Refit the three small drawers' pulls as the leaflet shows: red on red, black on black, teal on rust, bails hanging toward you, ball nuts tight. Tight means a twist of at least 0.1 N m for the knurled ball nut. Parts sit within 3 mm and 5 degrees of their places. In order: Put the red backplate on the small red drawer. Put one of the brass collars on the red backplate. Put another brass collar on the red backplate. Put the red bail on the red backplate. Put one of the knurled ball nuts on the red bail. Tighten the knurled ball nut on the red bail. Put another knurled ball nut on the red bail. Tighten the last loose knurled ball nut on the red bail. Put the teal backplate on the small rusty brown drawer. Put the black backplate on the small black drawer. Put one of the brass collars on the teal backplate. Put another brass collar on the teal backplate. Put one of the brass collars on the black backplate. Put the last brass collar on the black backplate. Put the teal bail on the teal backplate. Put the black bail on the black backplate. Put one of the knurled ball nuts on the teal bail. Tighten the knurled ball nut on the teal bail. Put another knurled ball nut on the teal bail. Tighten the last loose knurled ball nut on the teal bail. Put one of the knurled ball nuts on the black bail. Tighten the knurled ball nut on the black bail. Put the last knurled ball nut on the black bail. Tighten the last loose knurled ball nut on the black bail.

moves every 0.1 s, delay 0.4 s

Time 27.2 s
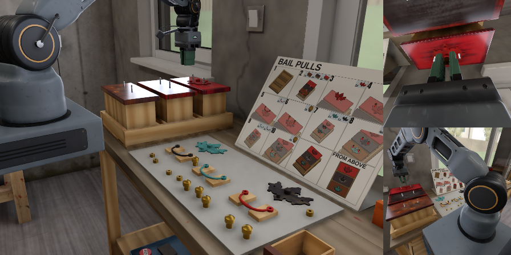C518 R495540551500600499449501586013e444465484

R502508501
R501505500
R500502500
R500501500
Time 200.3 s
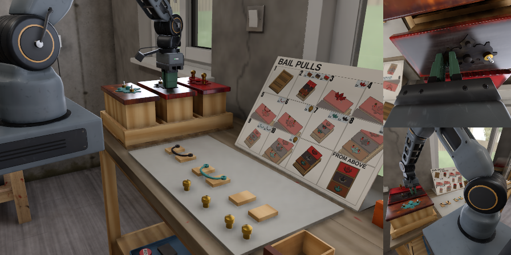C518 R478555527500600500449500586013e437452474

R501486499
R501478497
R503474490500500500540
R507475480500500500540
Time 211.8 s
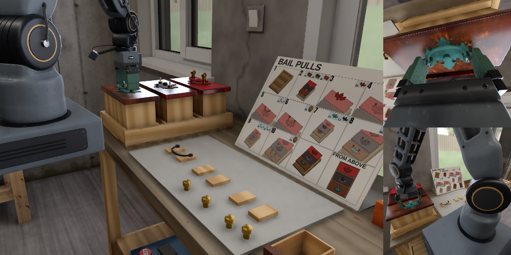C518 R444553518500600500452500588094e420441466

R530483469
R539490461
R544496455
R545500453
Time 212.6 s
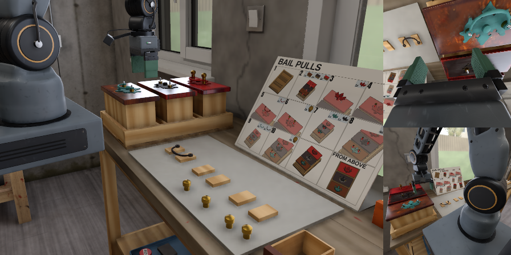C518 R463541499499600501452499588094e419436451

R528543471
R524553476
R520557480
R516557483
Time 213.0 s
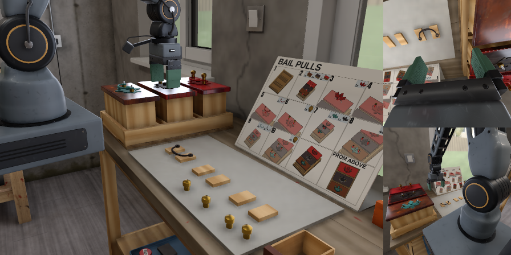C518 R477544482500600501451499587094e426437447

R512551487
R507539492
R503526496
R502514499
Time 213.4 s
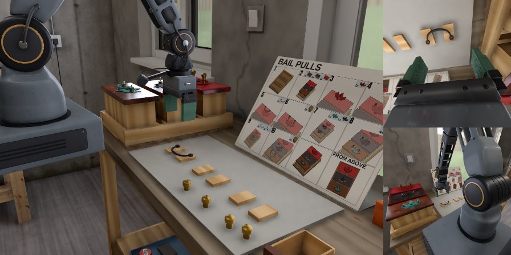C518 R488564472500600500451500587094e443445451

R501507500
hold
hold
hold
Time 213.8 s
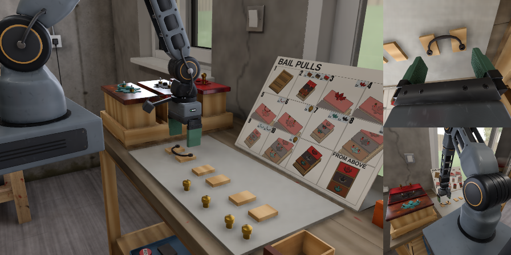C518 R491582468500600500451500587094e456455454

R498503499
R498507497500499500500
R498512497
R499515498
R499512499
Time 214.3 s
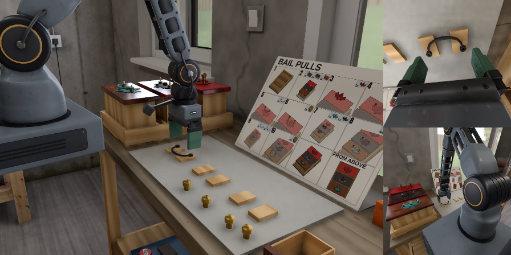C518 R491583468500600500451500587094e457456454

R500508499
hold
hold
hold
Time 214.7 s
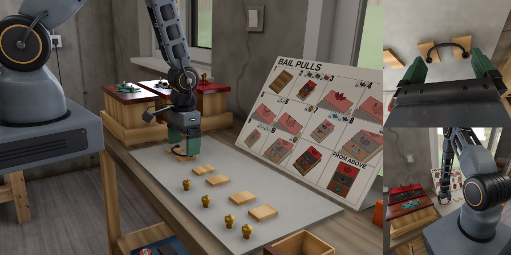C518 R490587467500600500450500587094e460459455

R500500500500500500460
R500500500500500500460
R500500500500500500460
R500500500500500500460
R500500500500500500490
R500500500500500500490
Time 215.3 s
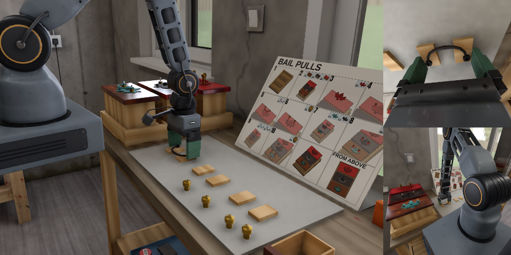C518 R490589466500600500450500587094e461460455

R500500500500500500490
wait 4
R500496500
R499490501
R499478504
R499466507
R497453513
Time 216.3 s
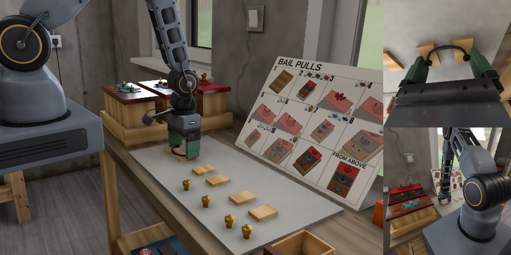C518 R490589466500600500450500587089e461460455

R496444519
R494440523
R493441526
R493445531
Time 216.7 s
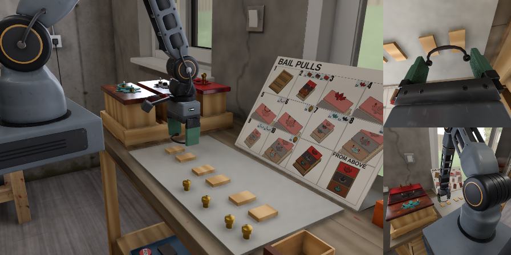C518 R490578469500600500450500587089e455454454

R492451536500501501500
R490465545
R488477554
R485489561
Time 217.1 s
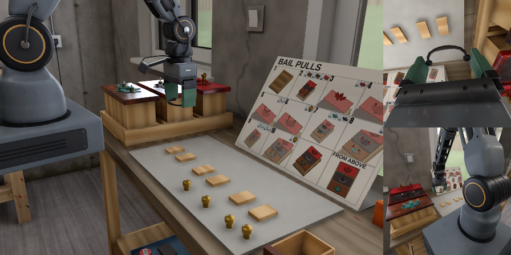C518 R488554479501600500450500587089e438443451

R483495563
R483498564
R484500563
R487505553
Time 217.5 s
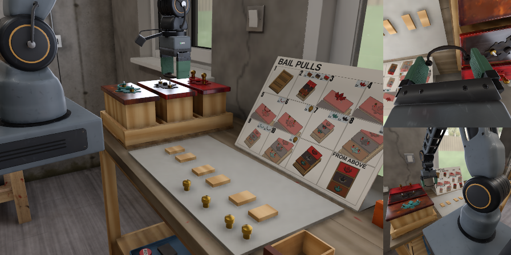C518 R483540498500600500451500587089e431440454

R490509541
R494512524
R497513512
R499512505
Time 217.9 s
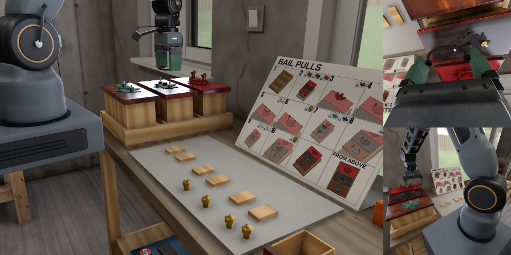C518 R478539521500600499451501587089e432445466

R500509502
R500506501
R500504500
hold
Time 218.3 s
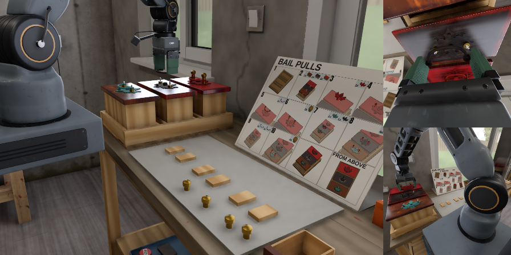C518 R475544533500600500451500587089e433450474

R500501499
hold
hold
R500500500
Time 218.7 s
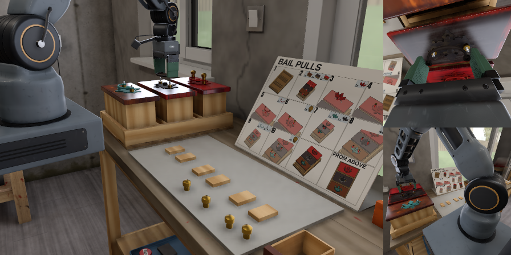C518 R475546534500600500451500587089e434451475

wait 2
R499501502500501500500
R498503503
R497504504
R498505503
R499504502
R499504501
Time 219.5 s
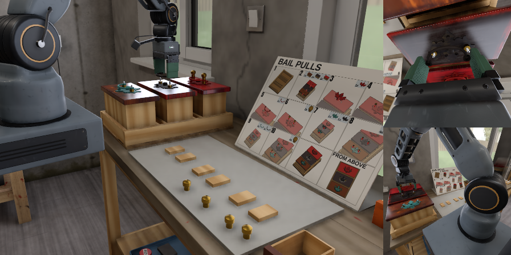C518 R475547534500600500451500587089e434451475

R500504501
R500505500
R501505500
R500505499
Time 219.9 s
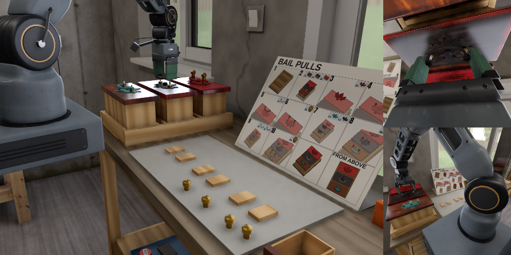C518 R474549535500600500452500588089e434452476

R500506500
R501507500
R500505500
R500505500
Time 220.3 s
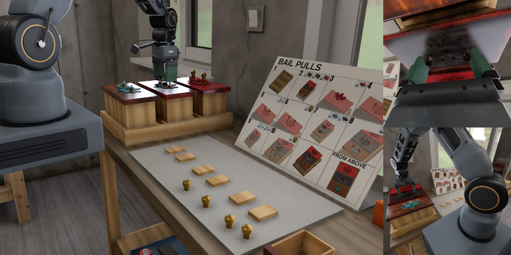C518 R474550535500600500452500588089e435453477

hold
hold
R500501500500501500514
hold
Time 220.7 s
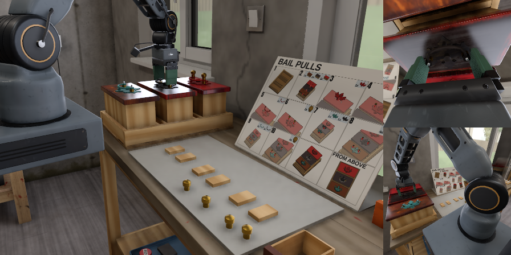C518 R474553535500600500452500588089e435454478

R500501500500500500500
hold
hold
R501496500
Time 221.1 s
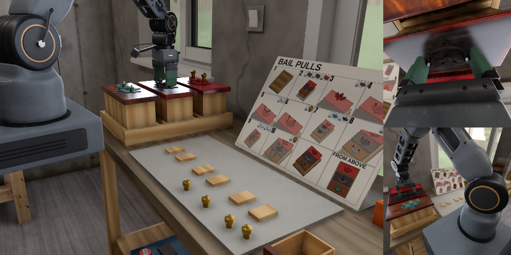C518 R474553535500600500452500588089e435454478

R501490500
R501482497500499500500
R501476491500498500460
R503477478500497500460
R506481465500496500460
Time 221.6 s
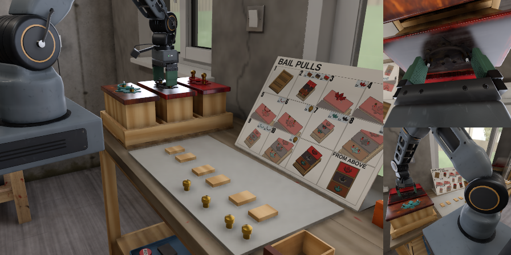C518 R474553535500600500452500588094e435454478

R508490451500496500500
R509496441500495500500
R510499437499495500460
R511499435499495500460
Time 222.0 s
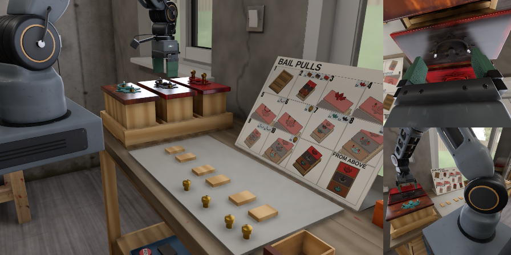C518 R474545531500600500450500586094e433449472

R512501436499496500462
R512504439499496500500
R512509440499495500500
R511515439499495500500
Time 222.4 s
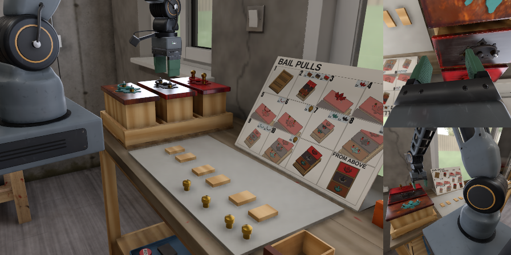C518 R477542511500600501445499583071e430441459

R511521440500495500500
R511525441500495500500
R511527442499495500500
R511528441499495500500
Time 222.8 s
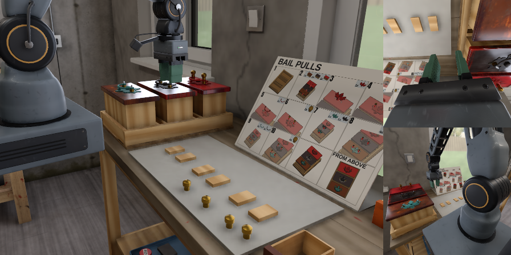C518 R482543482500600500439500579030e428438448

R511529441499495499500
R511530441499495499500
R510530443499495500500
R509529446499496500500
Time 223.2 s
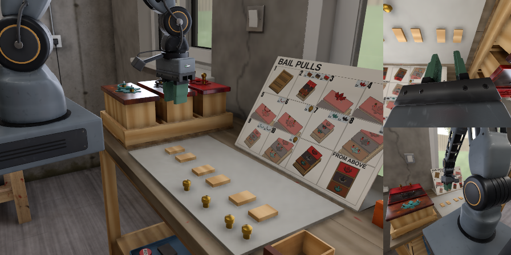C518 R486553457499600501433499574028e433439442

R509528453499496500500
R508528463499497499500
R506526476499498499500
R503522488
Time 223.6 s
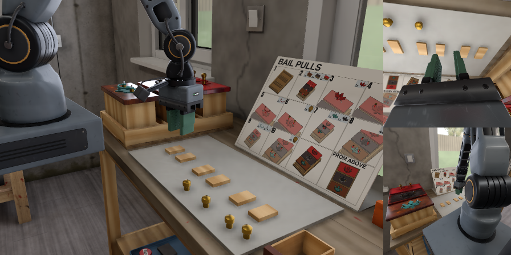C518 R490565433500600501428499569028e444444434

R501515496
R501508499
hold
R500501500
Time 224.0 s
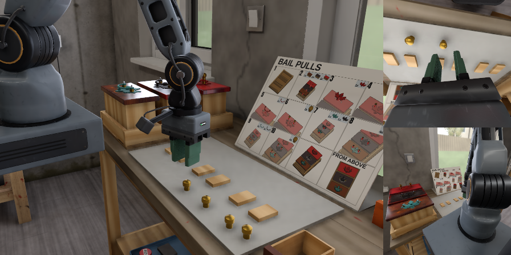C518 R492576418500600501425500566028e454451425

hold
hold
R500503500
R501506499
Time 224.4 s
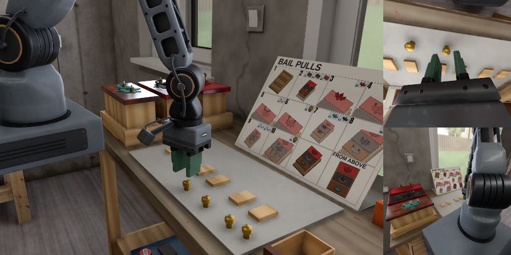C518 R493581416500600500425500566028e457454424

R501510498
R500513498
R499515499
R500514500
R500509500
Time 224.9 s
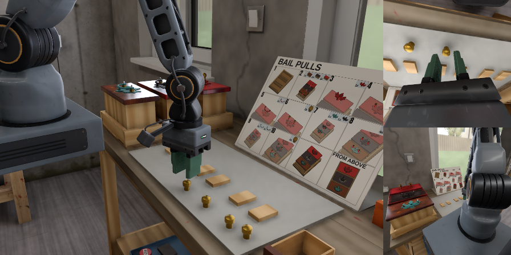C518 R493582416500600500425500566028e458455423

R500505500
hold
hold
R500500500500500500472
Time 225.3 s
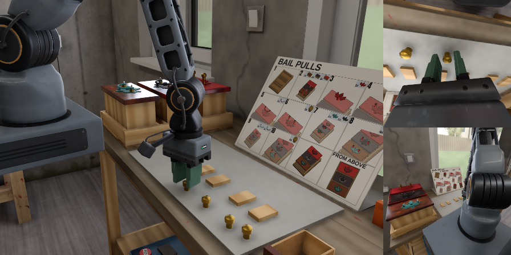C518 R493588416500600500425500566028e462459422

hold
hold
hold
hold
hold
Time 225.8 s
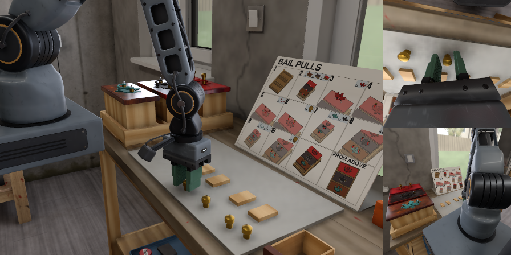C518 R493589416500600500425500566028e463460422

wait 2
R500497500
R499492502500499500500
R497483507500494500500
R494475513500487500500
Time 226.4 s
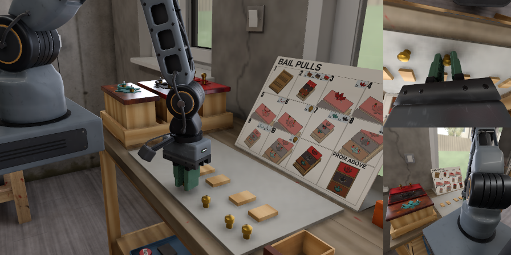C518 R493589416500600500425500566017e463460422

R488468524500477500500
R482464535500468500500
R479464542500462501500
R478465545500458501500
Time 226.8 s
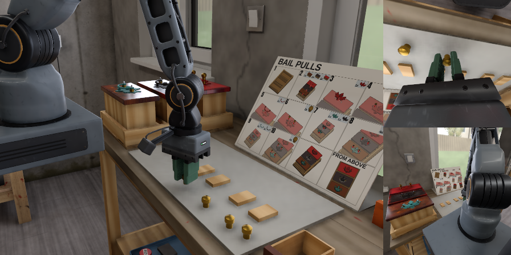C518 R492585417500600500423500564017e461457423

R477465548501455501500
R475465549501455501500
R475465549501455501500
R475465549501456500500
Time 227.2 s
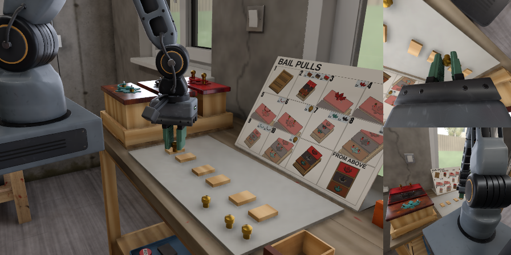C518 R485569432500600499402500519017e448446432

R475465550501455500500
R474467550500455501500
R474473551500455501500
R474480553501455501500
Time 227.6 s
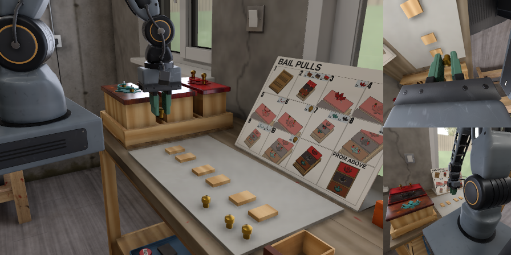C518 R475555453500600500410500456017e429437440

R473488554501455501500
R471494556501455501500
R470498559501456501500
R469498561500455501500
